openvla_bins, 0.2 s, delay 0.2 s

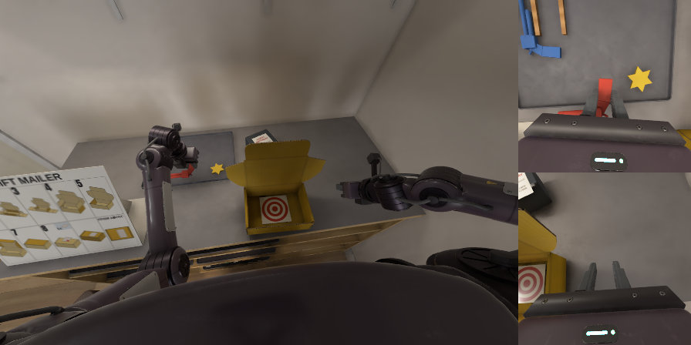R 301 50 609, -6 1 100, 100 -8 6, 30. L -278 -29 706, 0 35 94, 100 0 0, 23. Base. Head -9 54. Camera 1440, 0 -58 -82

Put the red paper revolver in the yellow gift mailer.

128 128 128 128 128 128 69 138 144 108 128 128 128 40 128 128 128 128 128
